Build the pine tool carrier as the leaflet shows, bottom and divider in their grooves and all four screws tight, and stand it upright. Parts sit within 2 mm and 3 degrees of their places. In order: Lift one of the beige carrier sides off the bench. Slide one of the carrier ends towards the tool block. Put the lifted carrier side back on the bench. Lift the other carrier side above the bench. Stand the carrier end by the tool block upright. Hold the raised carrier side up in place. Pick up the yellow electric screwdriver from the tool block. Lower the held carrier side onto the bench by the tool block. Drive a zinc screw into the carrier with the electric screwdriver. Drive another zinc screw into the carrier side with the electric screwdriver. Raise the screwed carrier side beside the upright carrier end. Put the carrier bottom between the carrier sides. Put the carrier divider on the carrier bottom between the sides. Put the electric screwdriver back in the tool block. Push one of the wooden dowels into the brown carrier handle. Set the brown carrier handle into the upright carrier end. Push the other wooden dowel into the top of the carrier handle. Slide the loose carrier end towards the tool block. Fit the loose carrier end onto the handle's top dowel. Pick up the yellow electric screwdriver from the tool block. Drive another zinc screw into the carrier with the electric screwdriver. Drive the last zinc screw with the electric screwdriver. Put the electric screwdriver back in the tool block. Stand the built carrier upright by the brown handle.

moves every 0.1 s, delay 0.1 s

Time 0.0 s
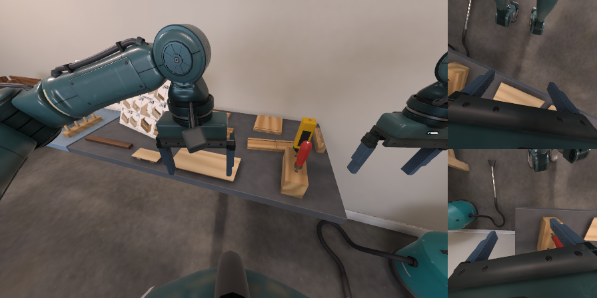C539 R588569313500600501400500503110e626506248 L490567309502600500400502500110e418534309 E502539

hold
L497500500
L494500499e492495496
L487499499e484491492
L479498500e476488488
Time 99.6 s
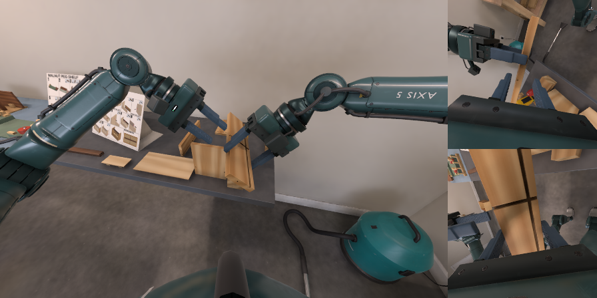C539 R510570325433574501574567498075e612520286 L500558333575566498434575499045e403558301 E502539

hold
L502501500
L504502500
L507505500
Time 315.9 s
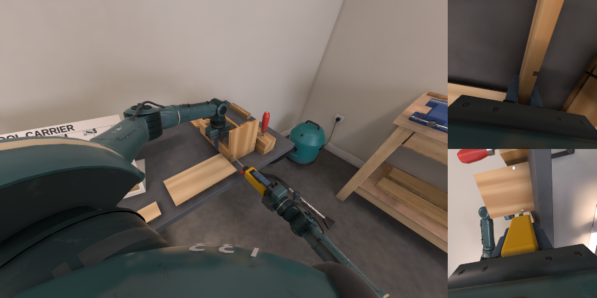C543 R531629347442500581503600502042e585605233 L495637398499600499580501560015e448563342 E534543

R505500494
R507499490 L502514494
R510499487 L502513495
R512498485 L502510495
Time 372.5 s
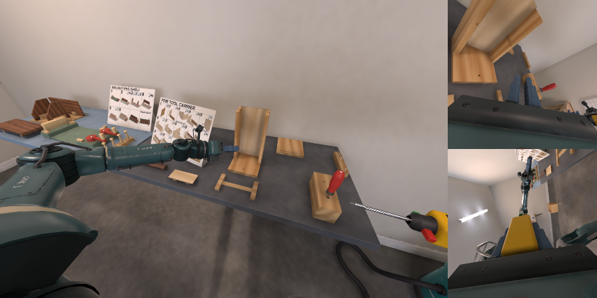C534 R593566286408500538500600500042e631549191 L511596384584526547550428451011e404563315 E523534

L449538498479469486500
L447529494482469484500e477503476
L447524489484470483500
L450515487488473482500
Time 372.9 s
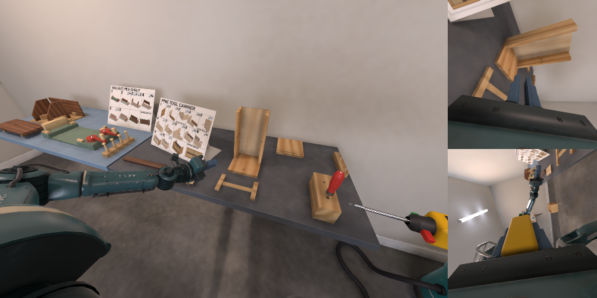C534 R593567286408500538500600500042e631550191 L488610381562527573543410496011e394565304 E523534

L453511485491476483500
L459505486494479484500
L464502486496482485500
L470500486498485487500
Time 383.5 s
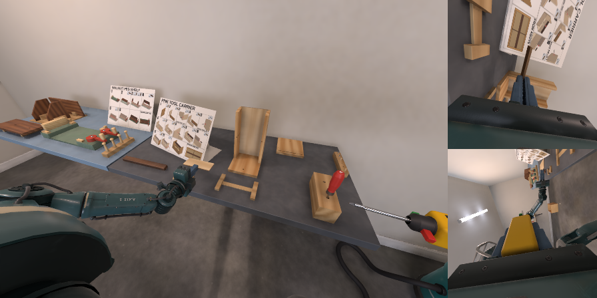C534 R593566286408500538500600500042e631549191 L476617387533511594500401511003e398577303 E523534

L543483499504500499500
L543485500504501499500
L543485503504501498500
L542486506504500498500
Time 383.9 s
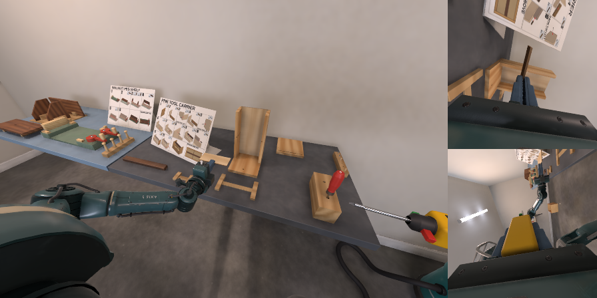C534 R593566286408500538500600500042e631549191 L494610388534505594498400506003e409584309 E523534

L540488510
L539491514501500500500e534507515
L539493518
L538494521
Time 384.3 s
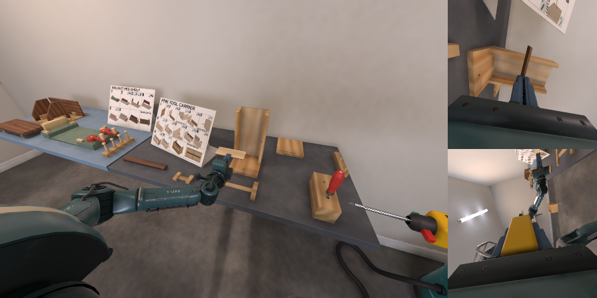C534 R593566286408500538500600500042e631549191 L512606394534502594498400503003e425588315 E523534

L533496521
L528496521
L521498519
L515499516
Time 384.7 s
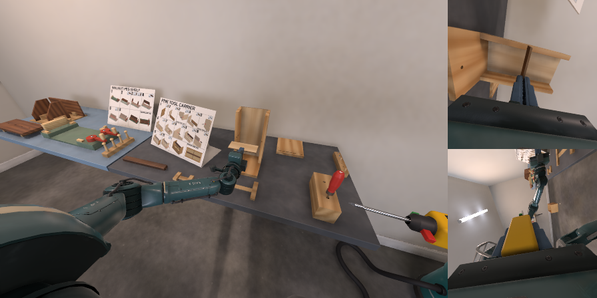C534 R593567286408500538500600500042e631549191 L524604403534502594498400503003e439589319 E523534

L509499512
L505500509
L503500507
L502499504
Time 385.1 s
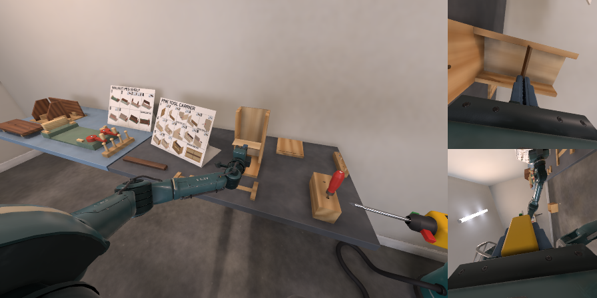C534 R593567286408500538500600500042e631549191 L527604407534502594498400503003e443588320 E523534

hold
L500500500
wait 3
E498498
E485488
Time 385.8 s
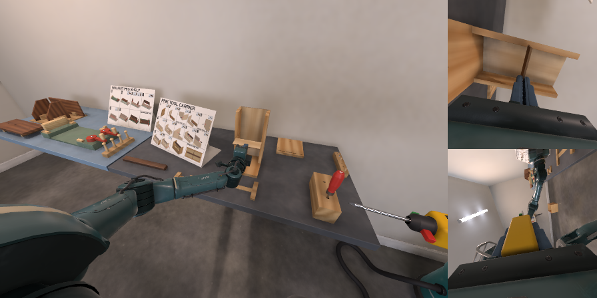C534 R593567286407500538500600500042e631549191 L527604408534502594498400503003e443588320 E523534

E465473
E452464
E458469
hold
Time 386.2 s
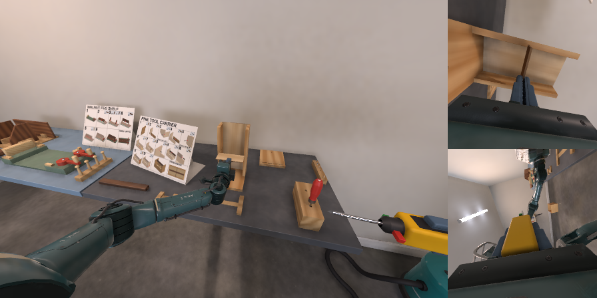C527 R583569299403500523500600500042e636552212 L499606409519502598497400503003e430591309 E514527

hold
hold
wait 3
L500499501
L500499502
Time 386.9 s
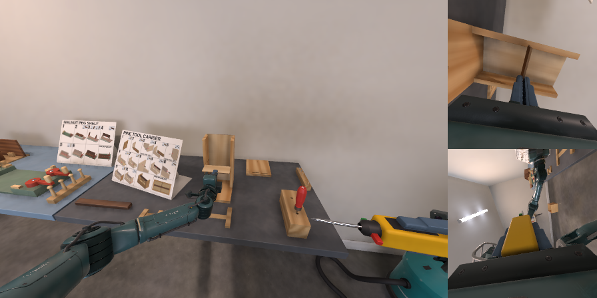C526 R580570302402500519500600500042e636553217 L492607408515502599497400503003e427591306 E511526

L500499503e501496503
L500499503
L500499504
L500500503
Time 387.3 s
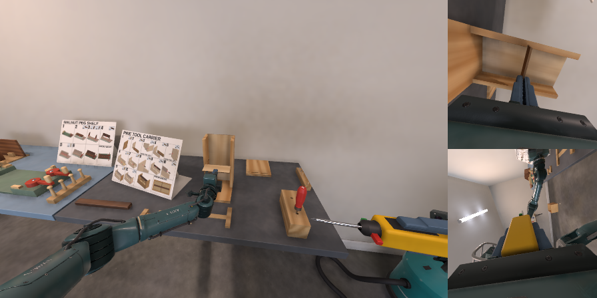C526 R580570302402500519500600500042e636553217 L492607410515502599497400503003e427590307 E511526

L500499502
hold
hold
hold
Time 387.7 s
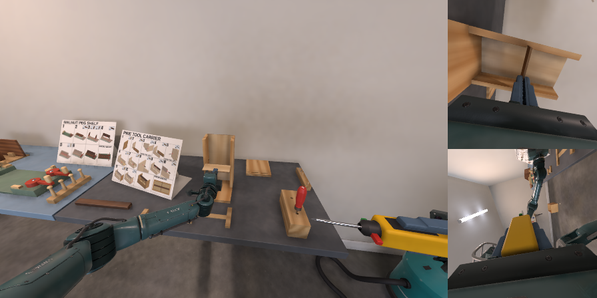C526 R580570302402500519500600500042e636553217 L492606411515502599497400503003e428590307 E511526

L500500500501500500500
L501501499
hold
hold
L500500501
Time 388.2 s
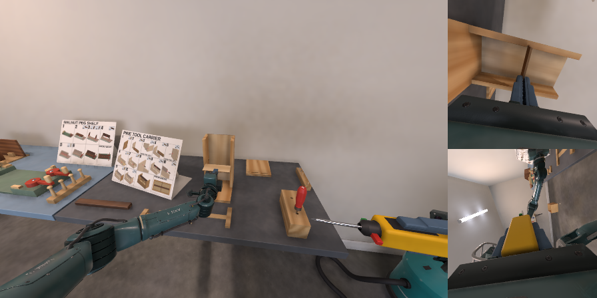C526 R580570302402500519500600500042e636553217 L492607410515501599497400502003e428590307 E511526

L500500503
L500499504
L500499503
L500500503
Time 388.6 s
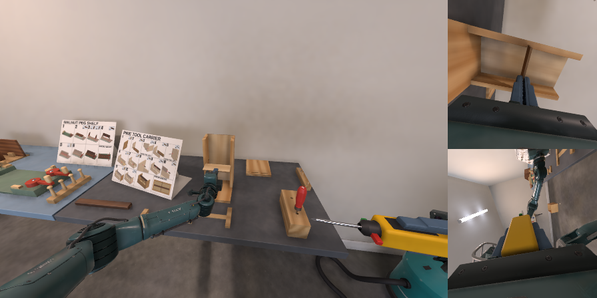C526 R580570302402500519500600500042e636553217 L492607412515502599497400502003e429590308 E511526

L501500504
L501500504
L501500503
L500500502
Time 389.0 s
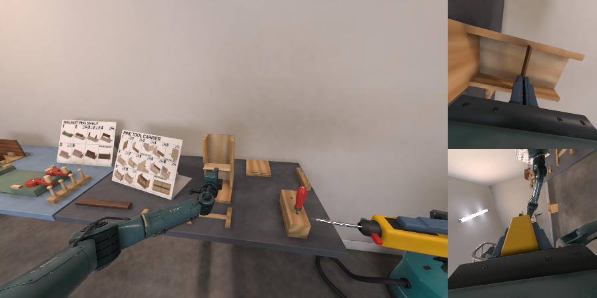C526 R580570302402500519500600500042e636553217 L492607413515501599497400502003e430590308 E511526

hold
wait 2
L500500501
L500499503
L501499505
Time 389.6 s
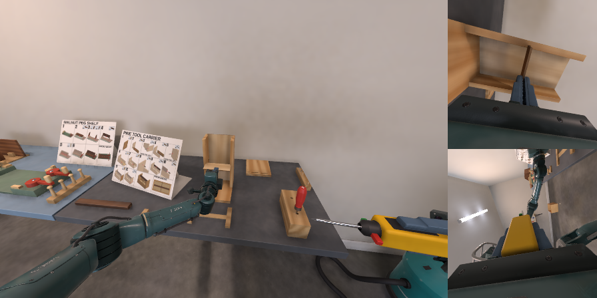C526 R580570302402500519500600500042e636553217 L492607414515501599497400502003e431590309 E511526

L501499506
L501500506
L501499506
L501499506
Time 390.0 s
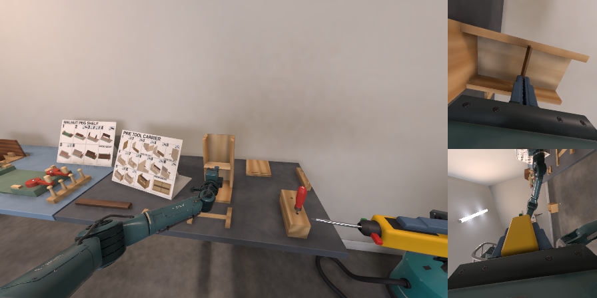C526 R580570302402500519500600500042e636553217 L493607417515502599497400502003e433589309 E511526

L501500505
L501500505
L501500505
L501500505
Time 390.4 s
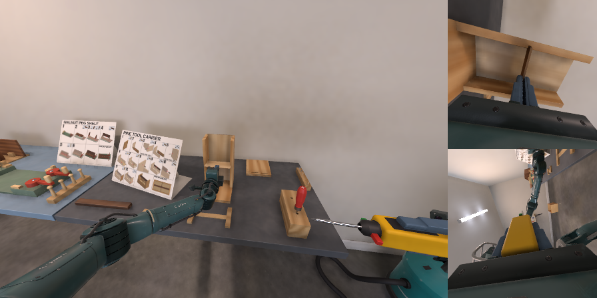C526 R580570302402500519500600500042e636553217 L493607419515501599497400502003e436589310 E511526

L501499505
L501499506
L500500506
L500500506
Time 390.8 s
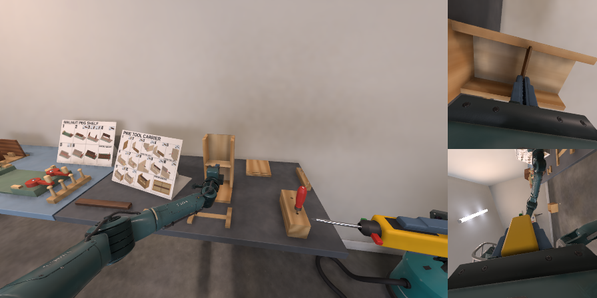C526 R580570302402500519500600500042e636553217 L494607422515502599497400502003e438588311 E511526

L500500505
L501500505
L500500505
L500499504
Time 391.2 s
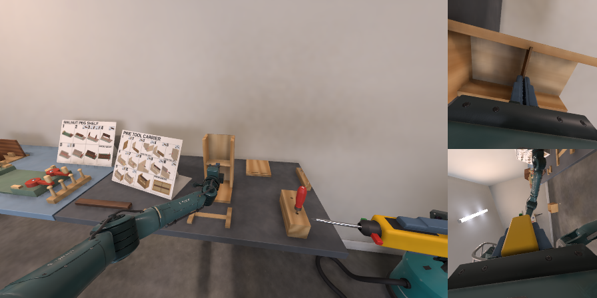C526 R580570302402500519500600500042e636553217 L494607424515501599497400502003e440587312 E511526

L500499503
L501500502
hold
L500500501
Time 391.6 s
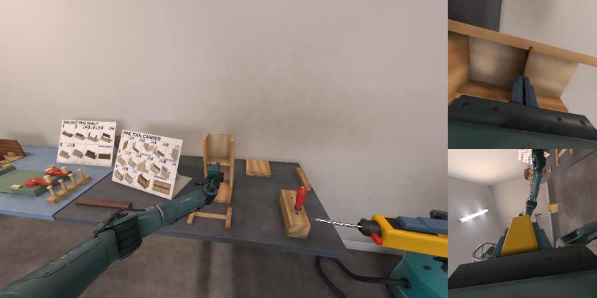C526 R580570302402500519500600500042e636553217 L494607425515501599497400502003e442587312 E511526

L500500502
hold
hold
L500500499500500500517
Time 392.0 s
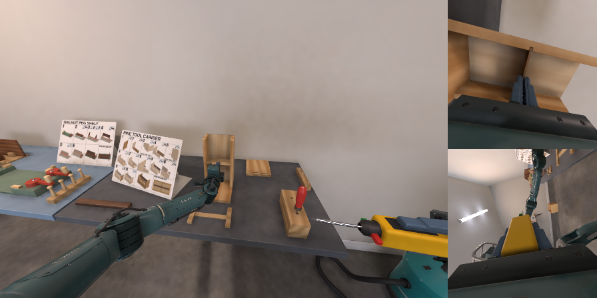C526 R580570302402500519500600500042e636553217 L494607425515501599497400502003e442587312 E511526

hold
hold
L499500500
L499500500500500500535
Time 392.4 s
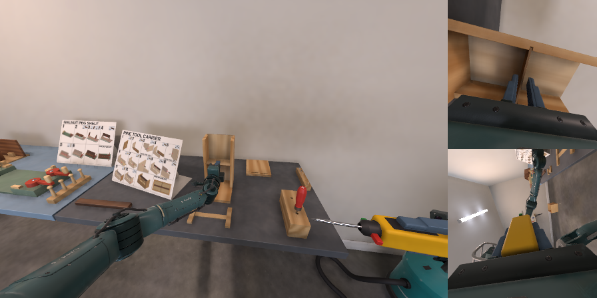C526 R580570302402500519500600500042e636553217 L494607425515501599497400502020e442587312 E511526

L500500499
L500499496
L499499491
L497498486
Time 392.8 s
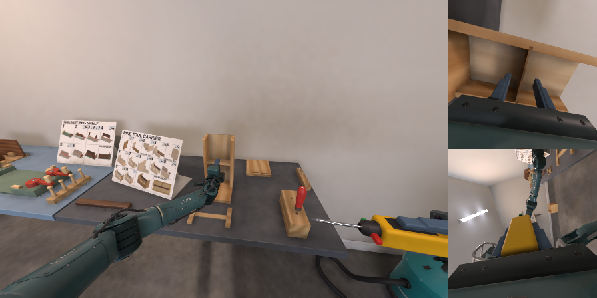C526 R580570302402500519500600500042e636553217 L494607423515502599497400502055e440587311 E511526

L496497481
L495497476e475503494
L496497473
L496497472
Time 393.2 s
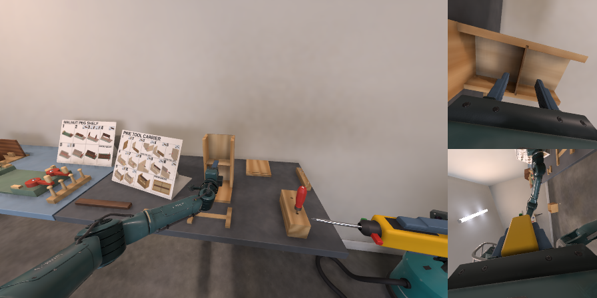C526 R580570302402500519500600500042e636553217 L492605414515502599497400502055e430589309 E511526

L496497475
L497497478
L498498484
L499499490
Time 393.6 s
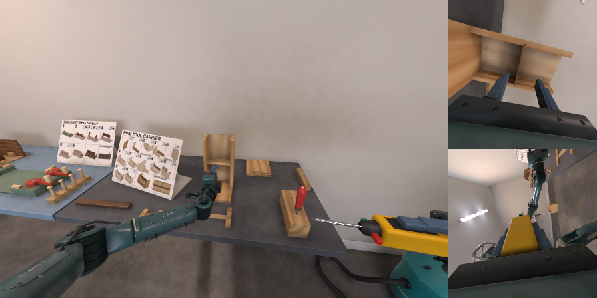C526 R580570302402500519500600500042e636553217 L491604404515502599497400502055e423591305 E511526

L499500496
hold
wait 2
L497500500499499498500
L492500501498498494500e496495501
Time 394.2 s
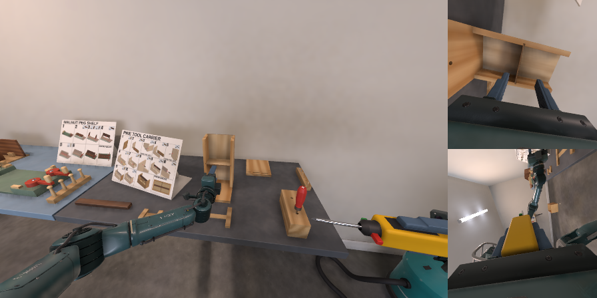C526 R580570302402500519500600500042e636553217 L491604403515502599497400502055e422591305 E511526

L484500502495496489500e492491502
L476501503493493483500e488490502
L469503503491491478500e485488502
L463504502489488473500e483485501
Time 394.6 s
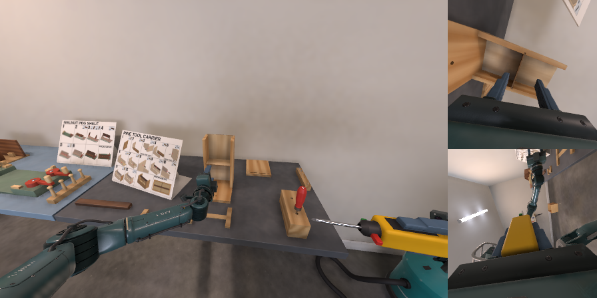C526 R580570302402500519500600500042e636553217 L483605404508507599477403509055e418587306 E511526

L456506499487484469500e480482500
L451509495487481466500e478480499
L448511490487477465500e476479498
L446513484486473463500e476477496
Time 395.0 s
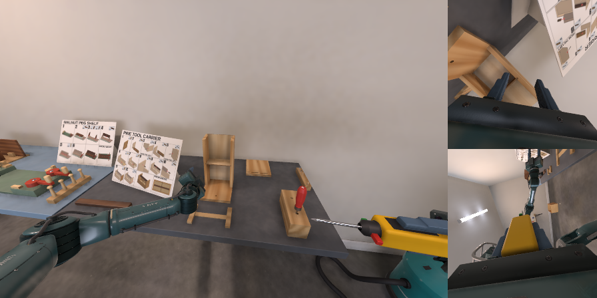C526 R580570302402500519500600500042e636553217 L463609402491525596433427513055e408579305 E511526

L445515477487470463500e475477493
L446515470488467465500e475476491
L448516462488464467500e475477489
L452514457489463469500e477478487
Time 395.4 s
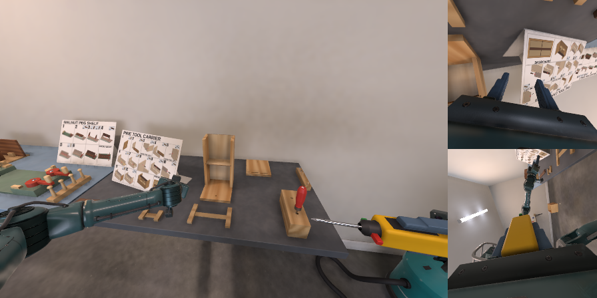C526 R580570302402500519500600500042e636553217 L441615391471553580405473484055e397569301 E511526

L457513452490462473500e478480486
L464511450490463477500e481482486
L470509451490465481500e483485486
L475506453491468485500e486486487
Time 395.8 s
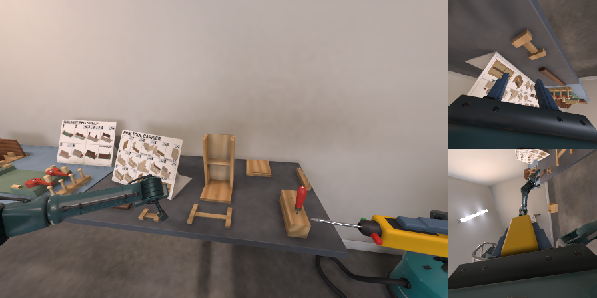C526 R580570302402500519500600500042e636553217 L424621370460576551423502437055e388561295 E511526

L481504457493472489500
L486501464494477492500e491491490
L491501472495482494500
L495500481496488497500
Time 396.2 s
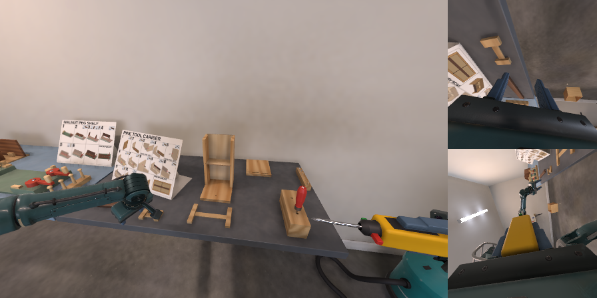C526 R580570302402500519500600500042e636553217 L416622353458586527453504412055e384557290 E511526

L497500490498494499500
hold
hold
L500500500
